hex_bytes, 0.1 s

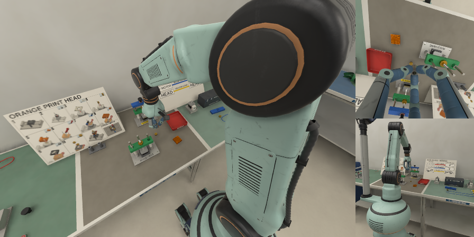R -104 453 371, 1 100 1, -97 1 -24, 9, tips 0 -13 146, 10 6 146, -11 5 146. Base. Head -31 48. Camera 652, 0 74 67, 100 0 0

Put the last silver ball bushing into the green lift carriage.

82A8C18048027F5796FFF800800800800800800800800800800800800800800
